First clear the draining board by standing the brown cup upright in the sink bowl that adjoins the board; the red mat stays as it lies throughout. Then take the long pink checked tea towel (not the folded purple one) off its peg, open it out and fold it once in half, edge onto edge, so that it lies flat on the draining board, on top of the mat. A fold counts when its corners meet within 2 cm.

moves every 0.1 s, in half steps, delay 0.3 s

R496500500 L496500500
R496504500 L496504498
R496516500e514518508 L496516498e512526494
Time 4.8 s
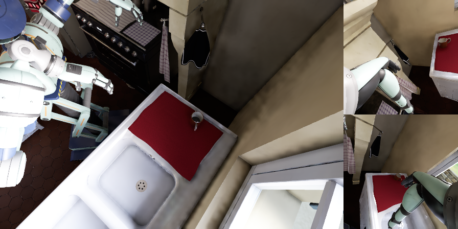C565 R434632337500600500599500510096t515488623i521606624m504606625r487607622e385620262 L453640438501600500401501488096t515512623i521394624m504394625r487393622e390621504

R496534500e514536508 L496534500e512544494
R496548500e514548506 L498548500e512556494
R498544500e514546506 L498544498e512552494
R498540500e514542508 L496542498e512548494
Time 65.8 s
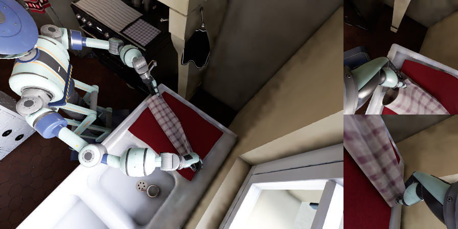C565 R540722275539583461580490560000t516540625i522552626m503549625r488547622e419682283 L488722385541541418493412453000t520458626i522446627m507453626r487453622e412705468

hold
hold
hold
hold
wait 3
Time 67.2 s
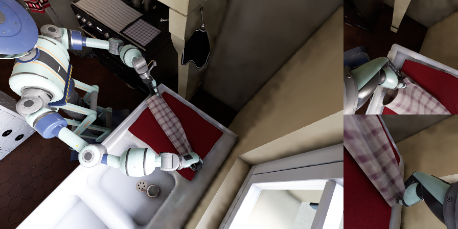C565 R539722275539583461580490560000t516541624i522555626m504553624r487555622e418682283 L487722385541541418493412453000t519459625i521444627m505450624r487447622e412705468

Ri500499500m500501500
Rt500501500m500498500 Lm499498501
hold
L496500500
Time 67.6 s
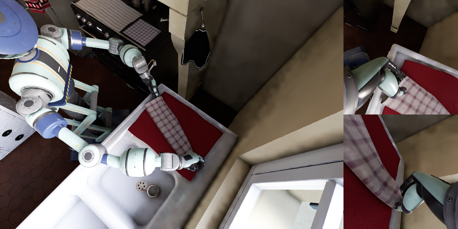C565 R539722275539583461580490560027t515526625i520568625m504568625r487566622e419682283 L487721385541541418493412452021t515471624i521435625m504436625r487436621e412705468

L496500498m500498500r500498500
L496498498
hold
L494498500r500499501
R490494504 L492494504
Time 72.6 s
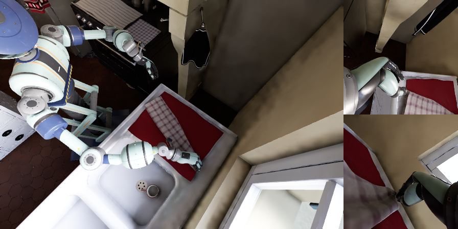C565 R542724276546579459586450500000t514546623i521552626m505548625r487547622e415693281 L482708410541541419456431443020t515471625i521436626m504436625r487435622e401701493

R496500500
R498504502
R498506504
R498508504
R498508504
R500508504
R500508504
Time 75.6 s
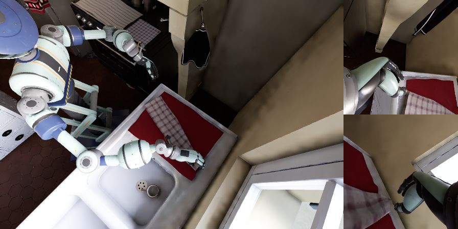C565 R538713277546579458586450500029t515525624i521569626m504569625r487569622e410689275 L482708410541541419456431443020t515471625i521436626m504436625r487435622e401701493

R484490500
hold
R496498498
hold
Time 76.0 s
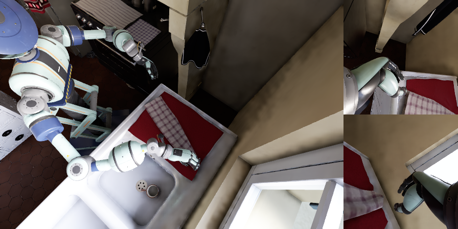C565 R531707277546579459586450500030t515524624i521569626m504569625r487569622e406688270 L482708410541541419456431443020t515471625i521436626m504436625r487435622e401701493

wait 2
R500502500t500503500i500494499m500496500r500496500
R506510500t500505500i500493499m500495500r500494500
R510518502m500495500r500494500
R514522502500498500500t500504500i500496500m500495500r500494500
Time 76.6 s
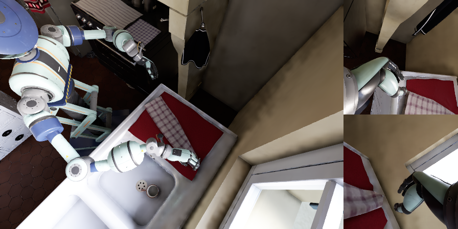C565 R531707276546579459586450500030t515524624i521569626m504569625r487569622e406688270 L482708410541541419456431443020t515471625i521436626m504436625r487435622e401701493

R514522502t500503500i500496500m500495500r500494500
R514522500t500503500m500495500r500494500e533506537
R514522502t500503500i500496500m500495500r500494500
R514520500t500504500i500496500m500495500r500494499
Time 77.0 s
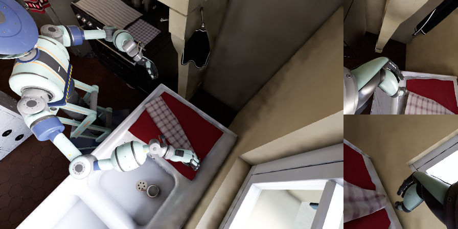C565 R534711276546579459587450500017t515530624i521562625m504562625r487562622e408689272 L482708410541541419456431443020t515471625i521436626m504436625r487435622e401701493

R514524502t500504500i500496500m500495500r500494499
R512522502t500504500i500496500m500494500
R510522502t500504500i500496500r500498500
R510520502t500504500i500495500
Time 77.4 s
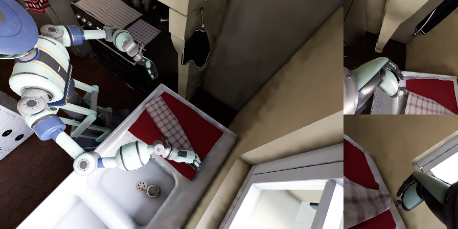C565 R539717277546579459587450500006t515534624i521556625m504555626r487553621e412691277 L482708410541541419456431443020t515471625i521436626m504436625r487435622e401701493

R508518502t500504500
R508514502t500504500i500496500m500498500r500498500
R508510502t500504500i500495499m500496500r500496500
R510504502t500505500
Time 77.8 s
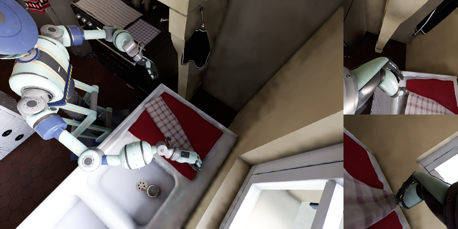C565 R542722277546579459587450500000t515539624i522551626m504551626r487551621e414693281 L482708410541541419456431443020t515471625i521436626m504436625r487435622e401701493

R510502502t500506500i499496499
R508504504t500507499
R506506502t500506498i499495498m501498499
R504506502t502515494i498489496m501495498
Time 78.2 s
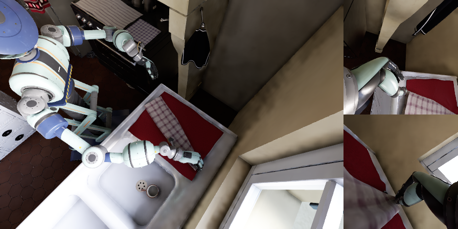C565 R546724277546579459587450500000t515540626i522550625m504548626r487547621e417693285 L482708410541541419456431443020t515471625i521436626m504436625r487435622e401701493

R502504502t503525488i498483492m501492495
R500502502t504532483i497479490m501490494
hold
hold
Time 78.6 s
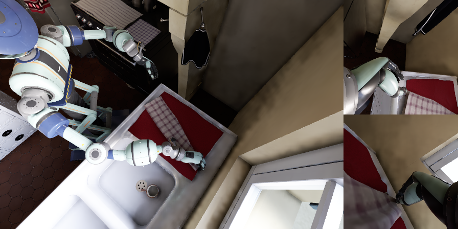C565 R548725277546579459587450500000t514543625i520550626m504547626r487547621e420693289 L482708410541541419456431443020t515471625i521436626m504436625r487435622e401701493

Rt505528485
hold
hold
R492498502
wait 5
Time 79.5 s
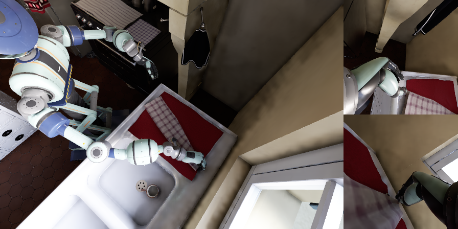C565 R549726277546579459587450501000t513545623i522549625m503546625r487547621e420693290 L482708410541541419456431443020t515471625i521436626m504436625r487435622e401701493

R492492502
R492486502
R492476500
R492468500
R486470500
R478476503
R470486503
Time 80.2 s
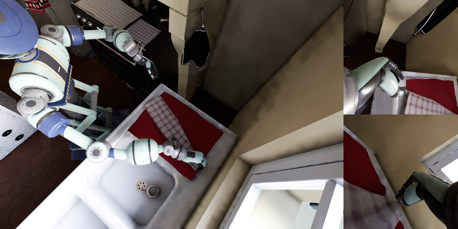C565 R549723277546579459587450501000t513545623i522549625m503546625r487547621e420692289 L482708410541541419456431443020t515471625i521436626m504436625r487435622e401701493

R462494503t502497501i499502500m501504500r500504500
R460498503t501497501i500502501
R462498503t500498500e494502492
R470500503t500502499i500498499
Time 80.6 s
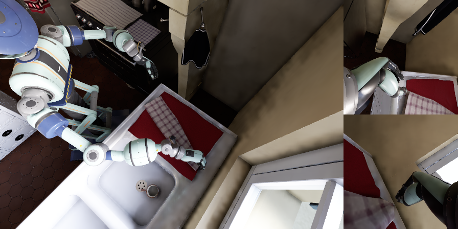C565 R546718278546579459586450500000t513545623i522549625m503546625r487547621e418691285 L482708410541541419456431443020t515471625i521436626m504436625r487435622e401701493

R478498503t500503499
Rt500504499i499497499m500499500
hold
hold
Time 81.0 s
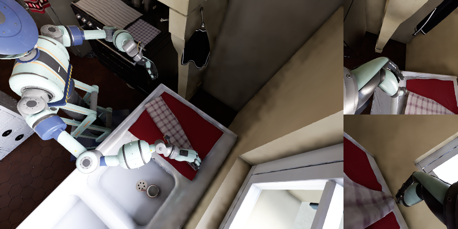C565 R539718278546579459586450501000t514542624i522551626m504550625r487551621e412692277 L482708410541541419456431443020t515471625i521436626m504436625r487435622e401701493

Ri500497499
Rt501503499
Ri500498499
hold
Rt500503499
hold
Ri499497499
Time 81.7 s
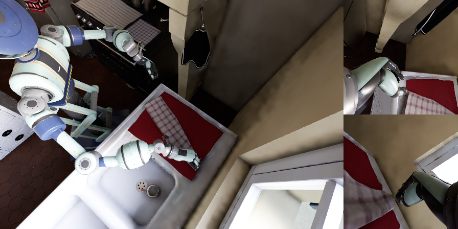C565 R538718278546579459587450500000t514543624i522552626m504550625r487551621e412692277 L482708410541541419456431443020t515471625i521436626m504436625r487435622e401701493

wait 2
R496506502i500497499
R498514504
R500522506
R502526506
R504524504
R506514500
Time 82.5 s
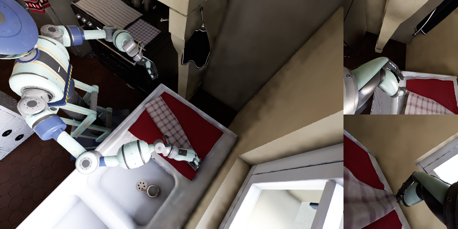C565 R539720279546579459587450501000t514543624i522552626m504550625r487551621e412692277 L482708410541541419456431443020t515471625i521436626m504436625r487435622e401701493

R510508498t501508497i499491497m500494499r500496500
R510504498t503520492i498484494m501491497
R510500500t504530484i497479490m501488494
R510500496t504529485i494482491
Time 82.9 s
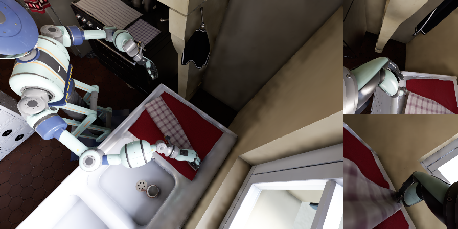C565 R541725280546579459587450500000t514543624i522551626m504550625r487551621e413695280 L482708410541541419456431443020t515471625i521436626m504436625r487435622e401701493

R508500496i494486493m500490494
R508500498t504525487i496484492
R506498498
R502498500i497484492
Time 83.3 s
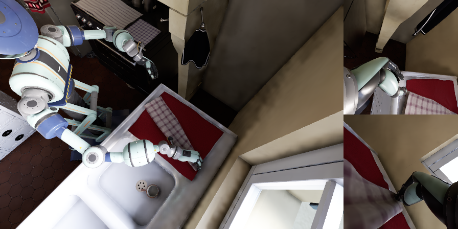C565 R545726279546579459587450500000t514548622i522546624m507549626r487547621e417694285 L482708410541541419456431443020t515471625i521436626m504436625r487435622e401701493

hold
hold
hold
R494494498
